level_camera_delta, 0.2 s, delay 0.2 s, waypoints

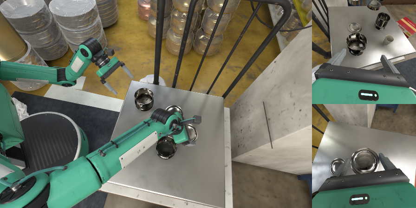R 166 646 230, 58 81 11, 20 -2 -98, 92. L -133 628 464, 63 64 -43, -57 1 -82, 110. Camera 928, 3 87 49, 100 -4 0

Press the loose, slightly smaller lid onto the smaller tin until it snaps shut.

R453495482500496501491 L500499500
